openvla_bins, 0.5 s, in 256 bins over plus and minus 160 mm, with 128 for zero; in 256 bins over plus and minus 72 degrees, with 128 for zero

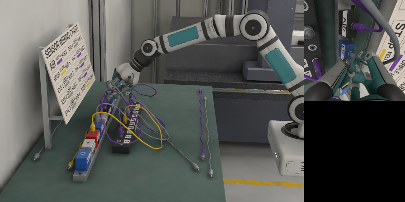R -167 -33 1907, -66 69 30, -47 -69 54, 24, tips 0 23 110, 11 1 144, -16 -18 82, -2 13 145, -23 -8 146. Base. Camera 738, 2 -94 -35

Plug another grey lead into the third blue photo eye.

129 133 130 128 128 128 14 128 128 128 128 128 128 128 128 128 128 128 128 128 128 128 128 128 128
